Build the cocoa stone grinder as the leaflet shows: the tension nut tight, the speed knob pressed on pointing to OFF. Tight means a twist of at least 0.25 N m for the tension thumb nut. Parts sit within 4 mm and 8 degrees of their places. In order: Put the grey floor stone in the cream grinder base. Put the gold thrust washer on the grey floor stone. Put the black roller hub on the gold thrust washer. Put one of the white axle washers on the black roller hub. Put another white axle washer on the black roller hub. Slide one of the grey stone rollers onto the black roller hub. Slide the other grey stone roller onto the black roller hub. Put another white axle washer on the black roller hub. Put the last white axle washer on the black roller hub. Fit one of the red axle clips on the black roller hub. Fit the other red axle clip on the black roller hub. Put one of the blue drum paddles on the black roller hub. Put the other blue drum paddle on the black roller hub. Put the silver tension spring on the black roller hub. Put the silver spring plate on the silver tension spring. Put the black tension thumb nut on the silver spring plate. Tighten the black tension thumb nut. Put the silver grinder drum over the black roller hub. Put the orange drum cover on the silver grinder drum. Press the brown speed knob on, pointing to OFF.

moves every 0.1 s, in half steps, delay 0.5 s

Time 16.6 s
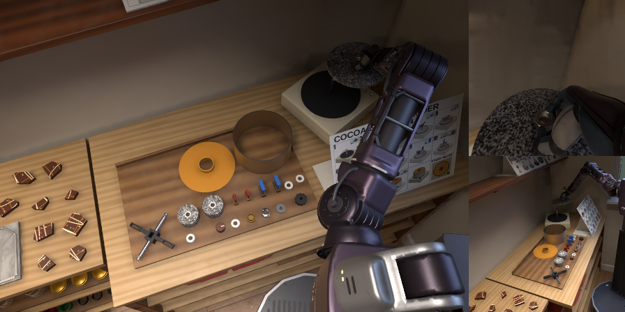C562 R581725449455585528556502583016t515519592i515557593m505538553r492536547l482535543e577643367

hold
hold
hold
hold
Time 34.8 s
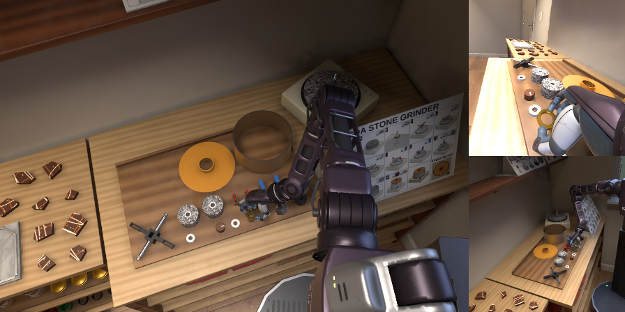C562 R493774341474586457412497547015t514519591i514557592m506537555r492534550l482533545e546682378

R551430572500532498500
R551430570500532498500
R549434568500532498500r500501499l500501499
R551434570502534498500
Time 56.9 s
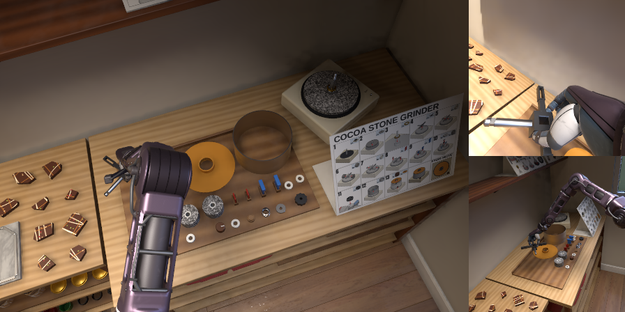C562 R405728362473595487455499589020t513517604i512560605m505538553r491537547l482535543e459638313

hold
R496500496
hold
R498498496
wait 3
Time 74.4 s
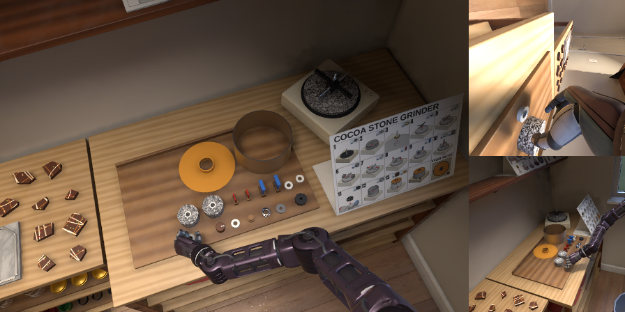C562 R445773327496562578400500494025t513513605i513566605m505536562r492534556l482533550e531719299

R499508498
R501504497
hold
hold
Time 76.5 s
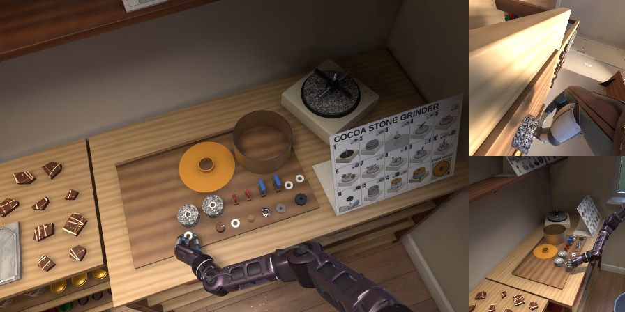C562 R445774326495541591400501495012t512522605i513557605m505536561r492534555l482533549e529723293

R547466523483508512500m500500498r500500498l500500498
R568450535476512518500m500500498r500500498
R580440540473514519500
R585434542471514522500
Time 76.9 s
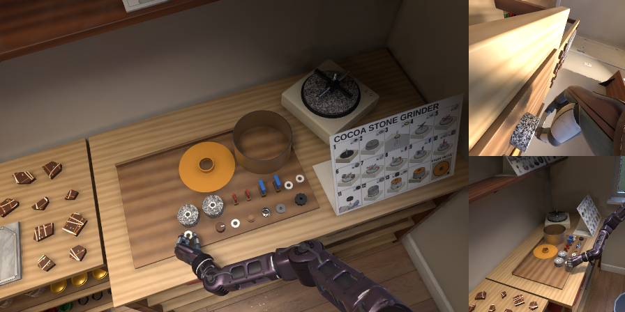C562 R445773326496541591400501495011t512523604i512557605m505536557r492534552l482533547e530723294

R587434544471514522500m500501499r500501499l500501499
R590436545471514522500
R592434546471516522500
R590432545471516522500
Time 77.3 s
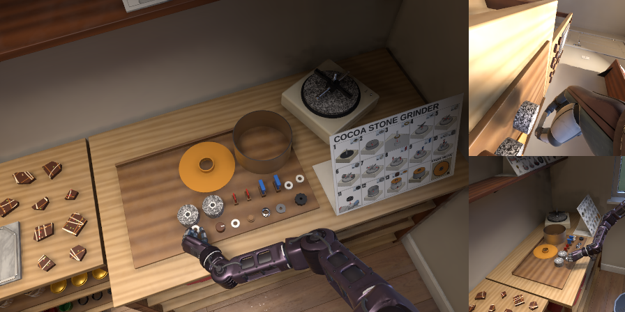C562 R453767330497550586400493500011t512523604i512557605m505537555r492533549l482533544e539720301

R585430544469516522500r500501499l500501499e585398536
R583432543469514522500e579380531
R585434542471514522500
R587434542471514520500
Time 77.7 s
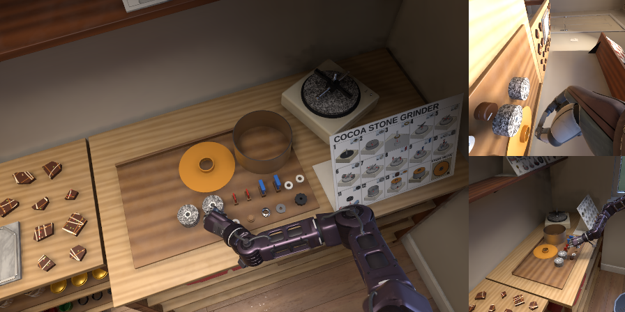C562 R471755339496566575403480512012t512523604i512557605m505537553r492534548l482534544e559710313

R589434543469514520500
R587434544469514522500
R587434542469514522500
R589434541471516520500
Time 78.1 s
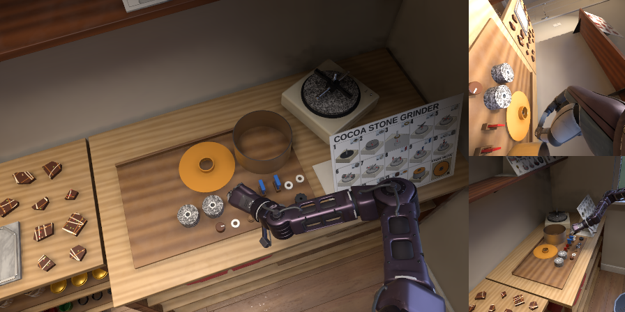C562 R489742348491580559409470528012t512523604i512557605m505537553r492535547l482535543e577690320

R592434540469516520500
R593434542469516520500
R592436544469516520500
R590442545469516520500
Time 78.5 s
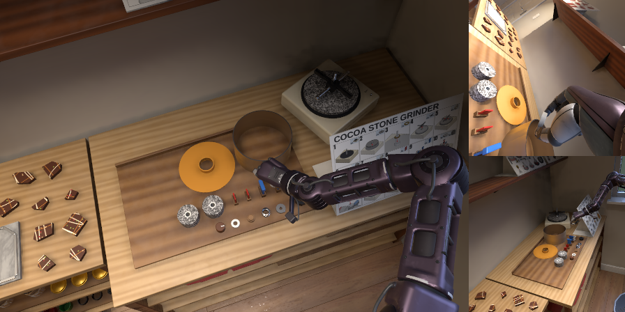C562 R506729357484589542417464543012t512523604i512557605m505537553r492535547l482535542e587658321

R588444545469514522500
R584444545471514522500
R581442543473514521500
R570448534476512518500
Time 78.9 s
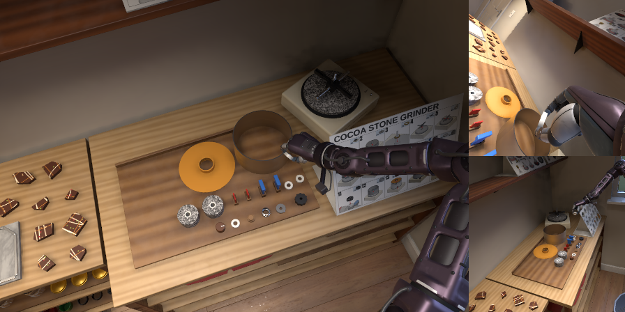C562 R524716365474593525428464559012t512523604i512557605m505537553r492535547l482535542e597642312

R557456526481508512500
R531474513488504508500
hold
hold
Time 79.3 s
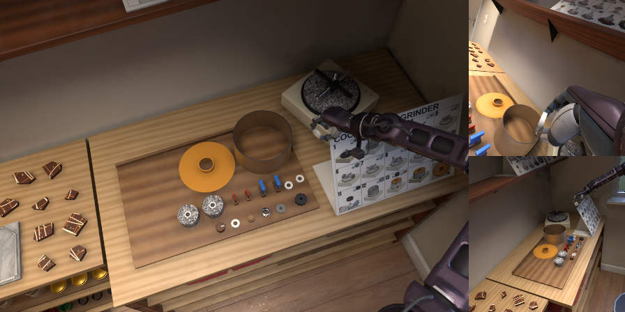C562 R543704375461592508440469573012t512523604i512557605m505537553r492535547l482535542e608645305

hold
hold
hold
R496500499
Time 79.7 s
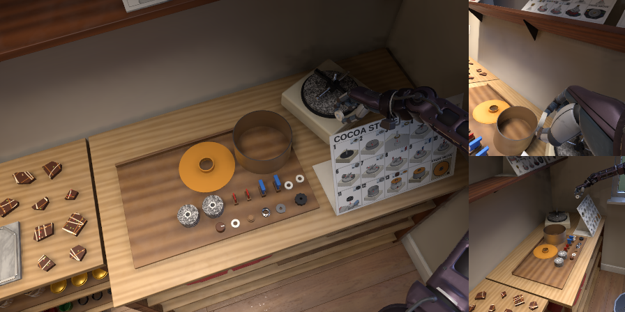C562 R554695381453588497447474581012t512523604i512557605m505537553r492535547l482535542e609645303

hold
hold
hold
hold
B499496501
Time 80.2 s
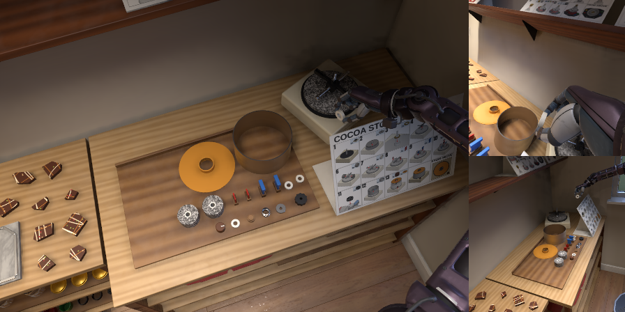C562 R554695381452588497448474581012t512523604i512557605m505537553r492535547l482535542e609645303

B497490503
B494483505
R501502504 B492476506
B490470508
B488464510
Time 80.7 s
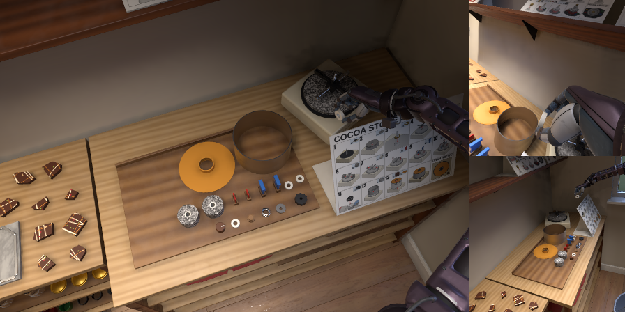C562 R554696381452588497448474581012t512523604i512557605m505537553r492535547l482535542e609645304

B487459511
B486455512
B484450513
B483448514
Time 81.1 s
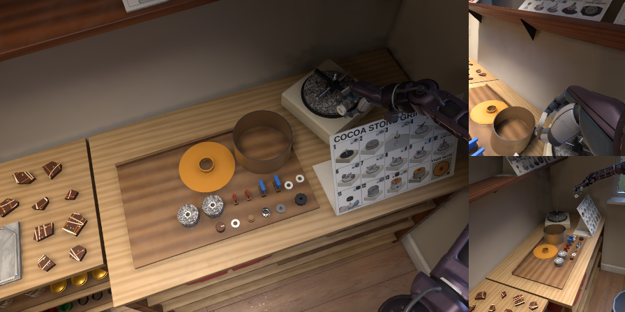C562 R556695385453588497447474581012t512523604i512557605m505537553r492535547l482535542e613646310

B483446515
B483445515
B483445514
B483446514
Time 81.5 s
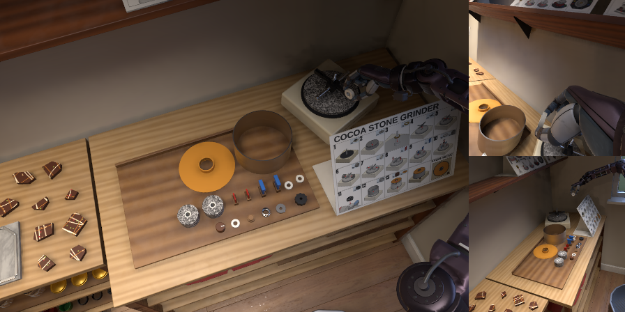C562 R563695399453588495444474579012t512523604i512557605m505537553r492535547l482535542e622646325

B483448514
B484450514
B485453513
B486457512
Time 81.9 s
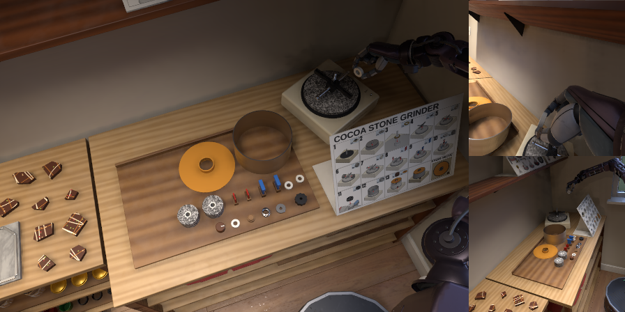C562 R572696418453588493440474576012t512523604i512557605m505537553r492535547l482535542e634645346

B488462510
B489467508
B491474507
B494481506
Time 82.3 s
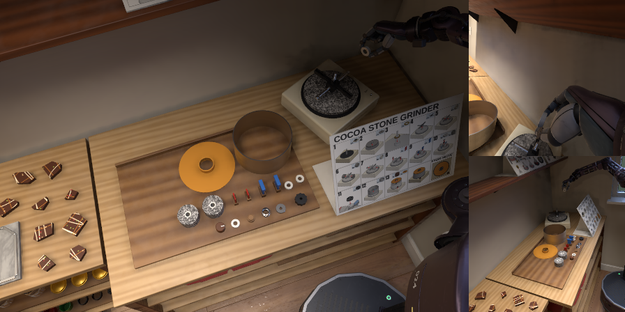C562 R580696436453588491437474573012t512523604i512557605m505537553r492535547l482535542e645645367

B496487503
hold
hold
hold
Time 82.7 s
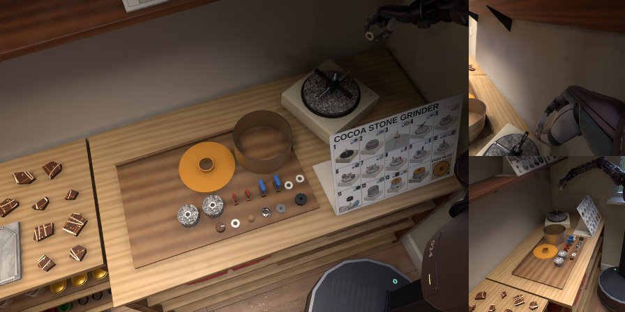C562 R585696450453588489435474571012t512523604i512557605m505537553r492535547l482535542e652645383

hold
hold
hold
hold
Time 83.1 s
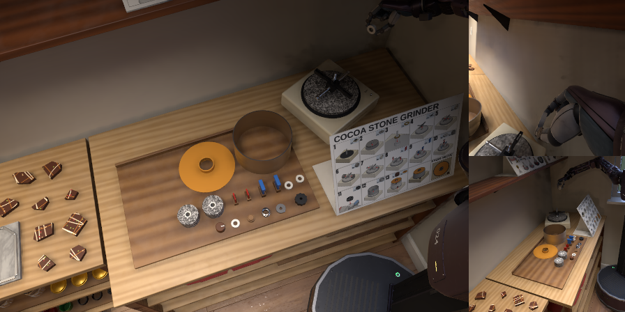C562 R587695455454588489434474571012t512523604i512557605m505537553r492535547l482535542e655645388

hold
hold
R498504498
R498516498e498520502
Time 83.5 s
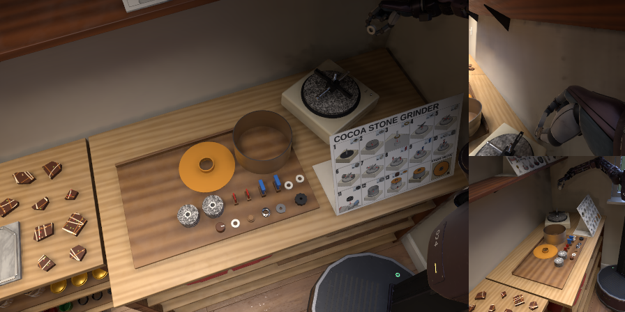C562 R586695454454588489434474571012t512523604i512557605m505537553r492535547l482535542e654645388

R498530498e498534502
R498542498e498544502
R498550498e499548504
R498544498e498546502
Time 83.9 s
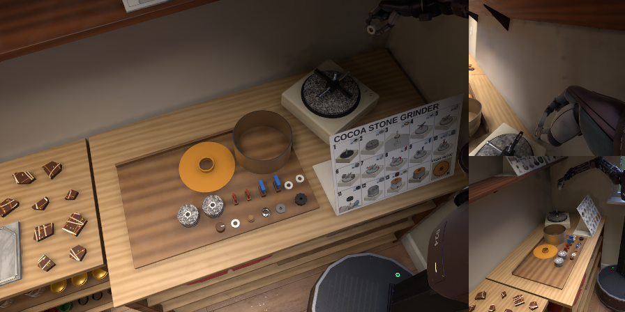C562 R587695454454588489434474571012t512523604i512557605m505537553r492535547l482535542e654645388

R498542498e498546502
R497542496e498544502
R497540496e498542502
R498536498e498542502
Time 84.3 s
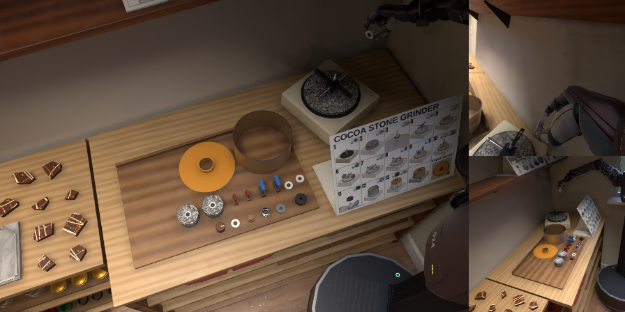C562 R587701455454588489434474571012t512523604i512557605m505537553r492535547l482535542e654651388

R498534498e498540502
R498536498e498540502
R498534498e498538502
R498534498e498538502
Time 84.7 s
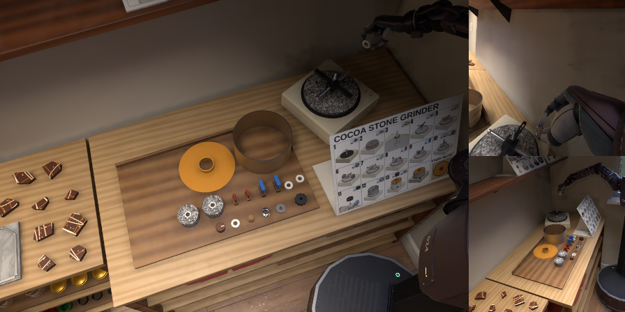C562 R587711455454588489434474571012t512523604i512557605m505537553r492535547l482535542e654660389

R498534498e498538502
R498534498e498536500
R500534498e498538500
R500538498e498542500
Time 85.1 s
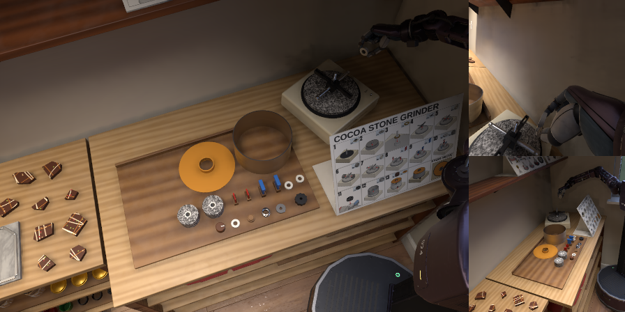C562 R587719455454588489434474571012t512523604i512557605m505537553r492535547l482535542e654668389

R498536498e498544500
R498526498e498536500
hold
hold
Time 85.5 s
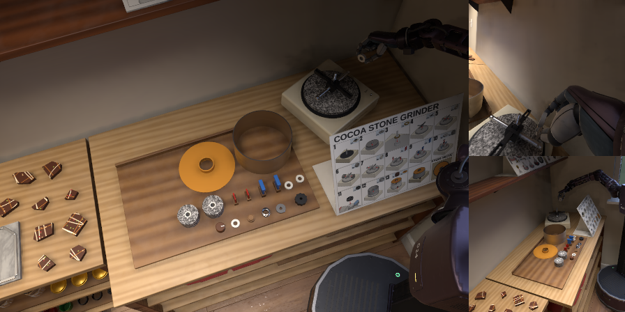C562 R586726455454588489434474571012t512523604i512557605m505537553r492535547l482535542e654675389

R497500496
hold
Rt500515496r499501500
hold
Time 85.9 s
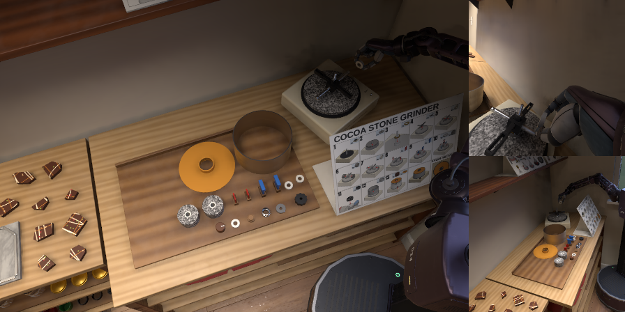C562 R587733455454588489434474571012t512523604i512557605m505537553r492535547l482535542e654683388

R499504508
R499518534
R500530559500502500500
R501538570t503516495
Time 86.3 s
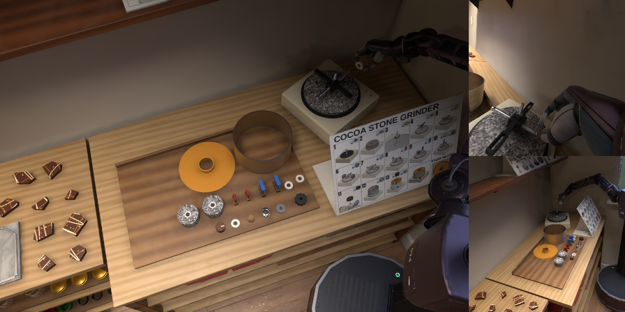C562 R587733454454588489434474571012t512523604i512557605m505537553r492535547l482535542e654683388

R502532560500502498500
R500516532
hold
R499498496
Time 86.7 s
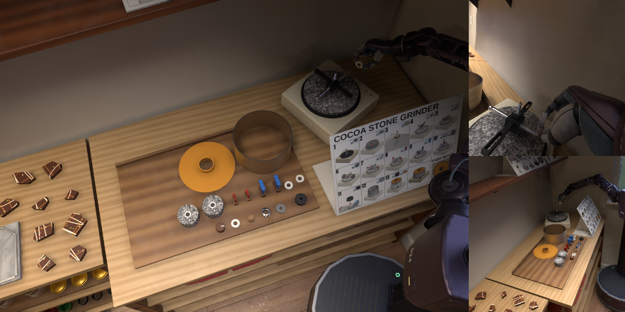C562 R587735457454588489434474571012t510523604i512556605m505537553r491536547l482535542e652685390

hold
R498502498
R496520497502502500500
R495544493500502502500
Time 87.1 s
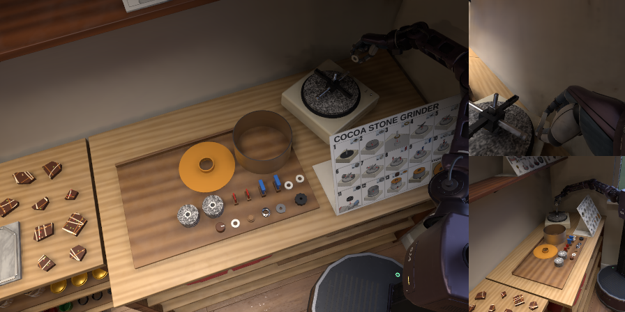C562 R587741469454588489435475571012t511523604i512556605m505537553r491536547l482535542e643694397

R495562493500502502500
R497568496
R500546498
hold
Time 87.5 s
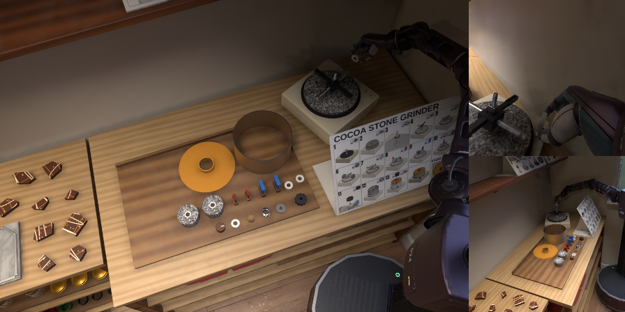C562 R587741469454588489435475572012t511523604i512556605m505537553r491536547l482535542e643694397

R499502496
hold
hold
hold
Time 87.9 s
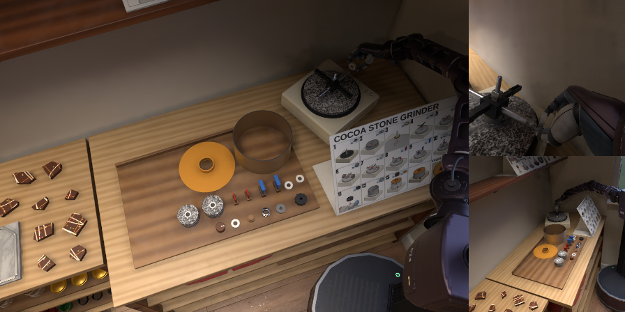C562 R586752469453588490436474572012t511523604i512556605m505537553r491536547l482535542e641698398

hold
R500498498
hold
hold
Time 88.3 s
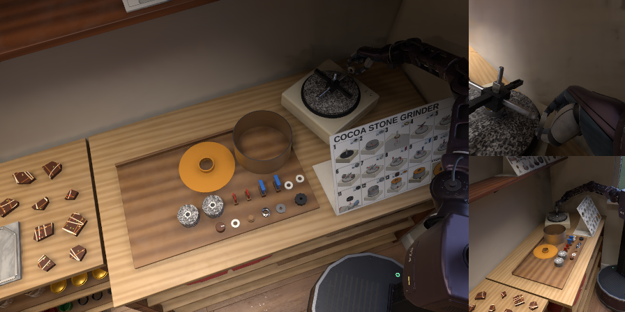C562 R587755468453588490436474572012t511523604i512556605m505537553r491536547l482535542e641699398

hold
R496498497498500500500
R493498495
R489500493
R489498489
R488498487
R490498489
R491498493
hold
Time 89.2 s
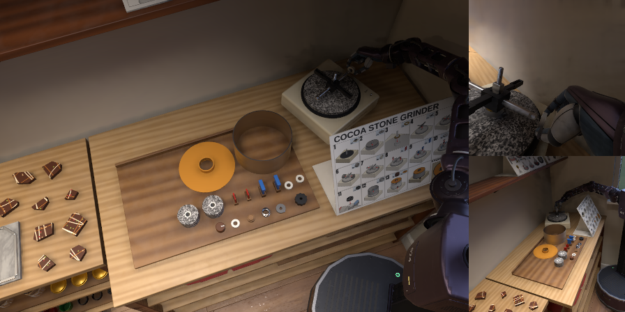C562 R586755468453587489436474573012t511523604i512556605m505537553r491536547l482535542e641699398

hold
hold
R493498491
R484498484
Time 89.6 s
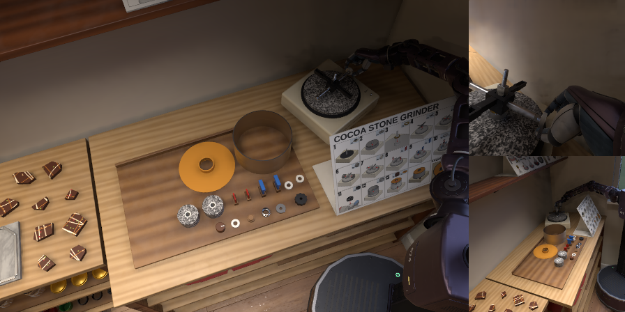C562 R584755467453588489436475573012t511523604i512556605m505537553r491536547l482535542e642698398

R479500481t503516496i502485496
R477500479
R475498479
R473498479
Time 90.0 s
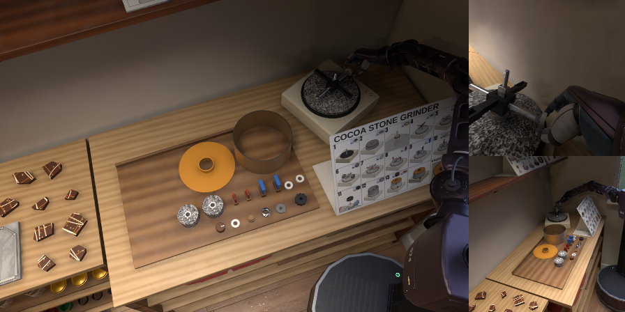C562 R584755466453587489436475573012t511523604i512556605m505537553r491536547l482535542e642698398

R473498477
R473498477
R475500479
R477500481
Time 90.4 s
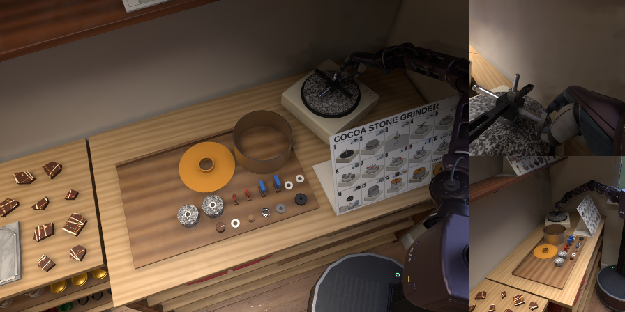C562 R580755463453588489436474573012t512523604i512557605m505537553r491536547l482535542e643697397

R484500484
R490498489
R495498493
hold
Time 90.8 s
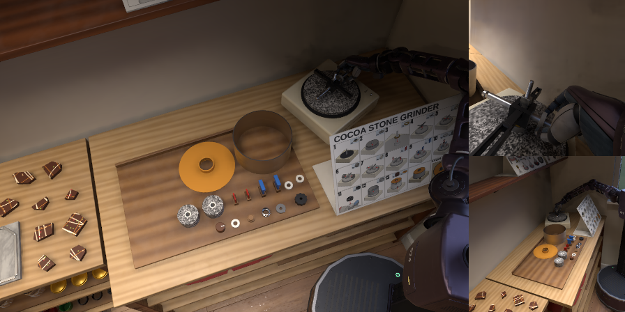C562 R574755458453588489436475573012t512523604i512557605m505537553r491536547l482535542e643695397

hold
Rt502512497i502488497
Rt501504499i501496499
Rt500499500i500501500
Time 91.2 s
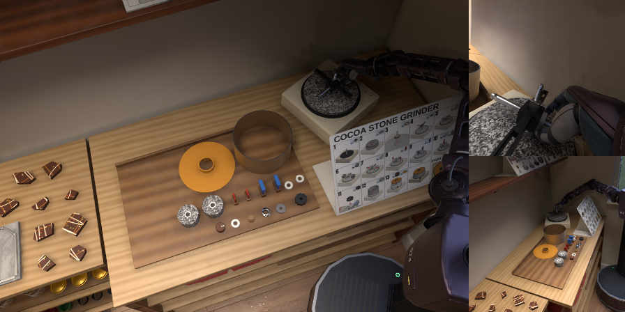C562 R572755456453588489436475573012t512523604i512557605m505537553r491536547l482535542e644694397

Rt500497500i500503500
Rt500495500i500505500
Rt501490500i500509500m500499504r500500501l500499503
Rt502489500i501508500m500499506r500498505
Rt501494500i500503500m500499506r500499504l501498505
Rt500499500m500500505r501498504l500499502
Ri500498500m500500504r500498503l501498503
R500498500r500499503
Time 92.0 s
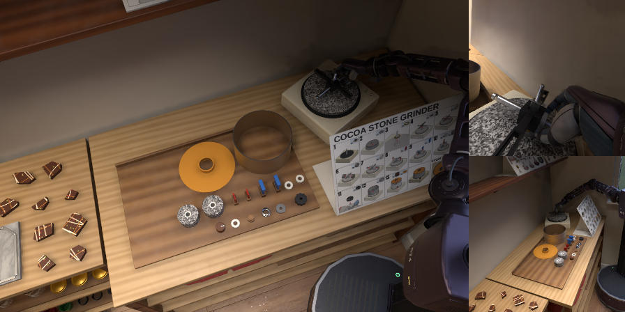C562 R572755456453588489436475573015t511521604i512560605m505537553r491536547l482535542e644694396

R509496507t500501500l501499502
R518488512
R515468510r500501501e508498497
R508452503l500501501e511486492
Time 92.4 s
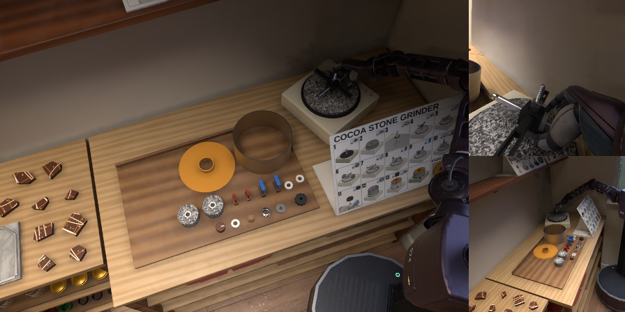C562 R572755456453587489436475572027t513512604i512567606m505536559r491534552l482533547e644694396

R502462500e504488497
Re498494500
hold
hold
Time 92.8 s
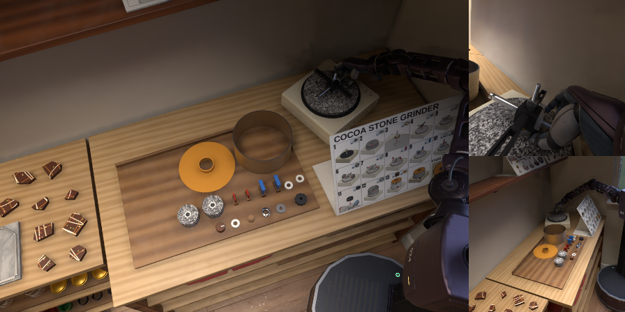C562 R573754457453587489436475573026t512513605i512566606m505536562r492533554l482532549e644694396

hold
Rt500499500i500501500
Rt500495501i500507501
Rt500486501i500515501
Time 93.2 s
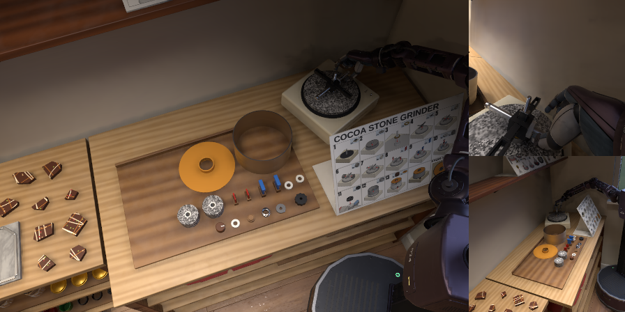C562 R575747458453588489436474573026t512513605i512566606m505536562r492534555l482533550e645692395

Rt500480499i500519499
Rt500482498i500516497
hold
hold
hold
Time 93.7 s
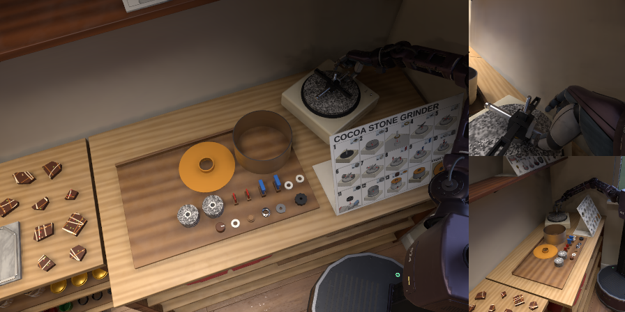C562 R575748458453587489436474573030t512510605i512570606m505536562r492534555l482533550e645692395

hold
R497464496t500507501i500492501
R497430496t500511498i500489497
R497404496t500513493i500488494
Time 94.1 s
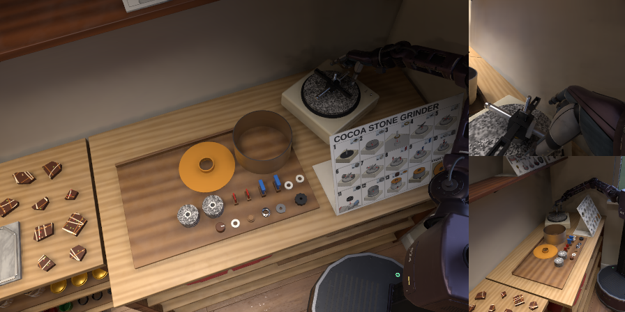C562 R575748458453587489436474573060t512490603i512589604m505536562r492534555l482533550e645692395

R498396498t500512488i500488487
R500390498t501510488i501489489
R500386498t501509494i501492495
R500384498t500503498i500499500
R500388498t500501499i500497500
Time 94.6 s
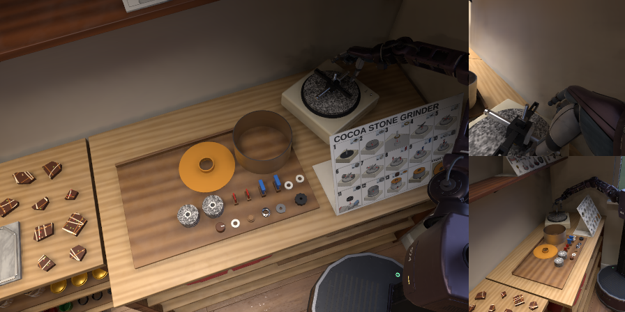C562 R575743458453587489436475573054t512493604i512584605m505536562r492534555l482533550e646688394

R500404498t500502498i500497498e489470491
R497426496t500506498i501494497m500500499r500500499l500500499
R498460498t500502499i500498499m500501500r500499500l501500500
R498484498t500504499i500496499m500500499r500500499l500500499
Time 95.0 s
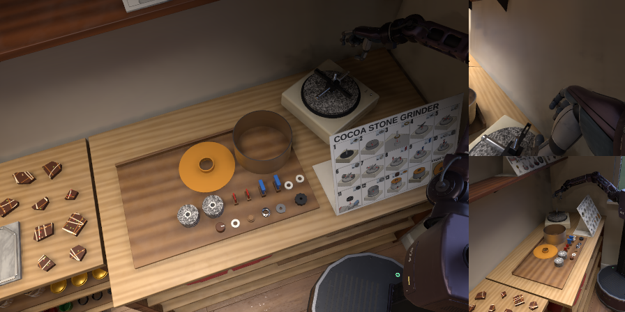C562 R575719458453588489436475573029t513510592i513567592m505536562r492534555l482533550e646676391

Rt501499501i500502501m500500501r500500501l500500501
Rt500499501
hold
B502501500
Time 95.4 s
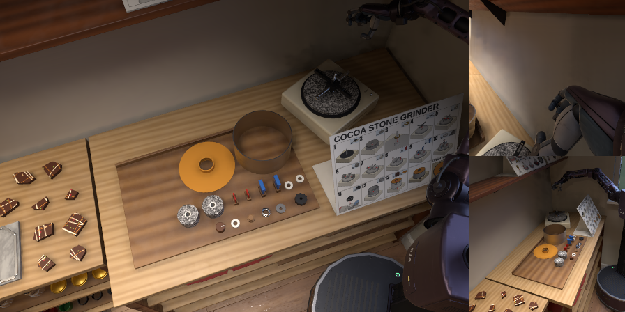C562 R575700458453588489436475573024t513513590i514563591m505536562r492534555l482533550e643668388

B506505498
B512511496
B519517494
B525522493
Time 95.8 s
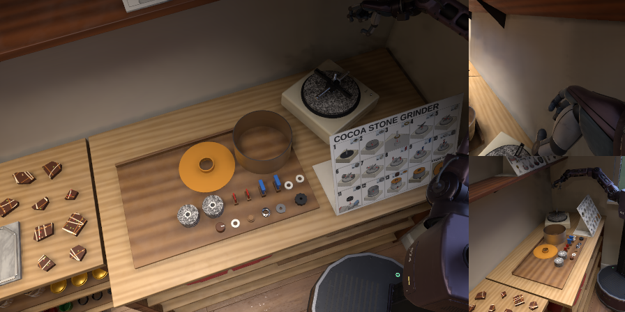C562 R575698458453588489436475573022t514515591i514563591m505536562r492534555l482533550e643667388

B531526491
B537530489
B541535487
B545538486
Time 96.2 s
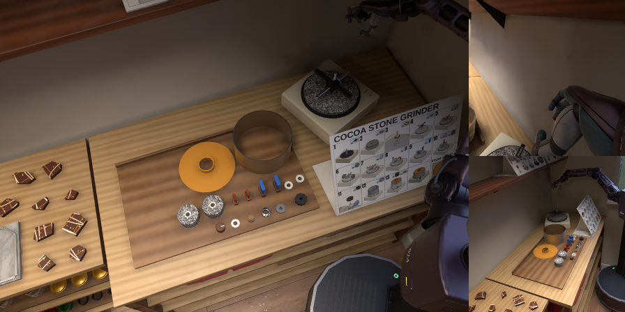C562 R573698457452587489437474573023t513514591i514564591m505536562r492534556l482533550e640667386

B548541486
B550542485
B552543485
B553544484
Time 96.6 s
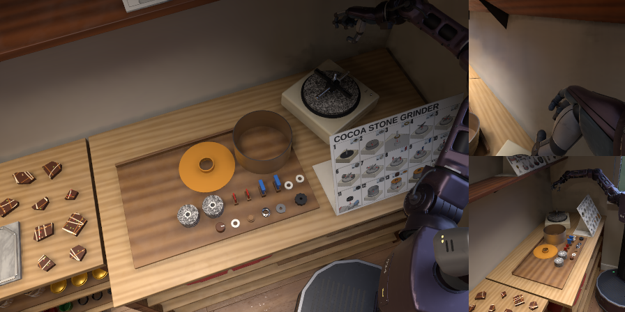C562 R562697451452587491439474575023t513514591i514564591m505536562r492534556l482533550e627667379

B553544484
B553544484
B550543485
B547540486
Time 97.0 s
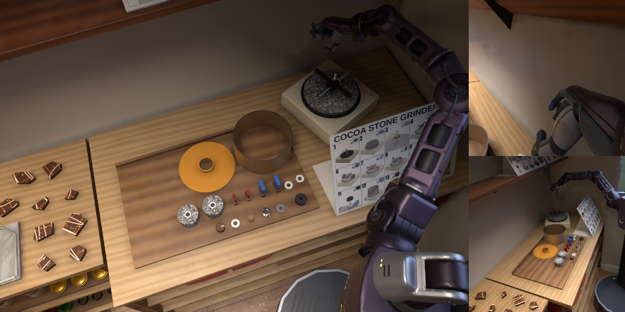C562 R544697442452587493442474577023t513514591i514564591m505536562r492534556l482533550e607667367

B544537487
R502500499 B540533488
B535530490
B530526491
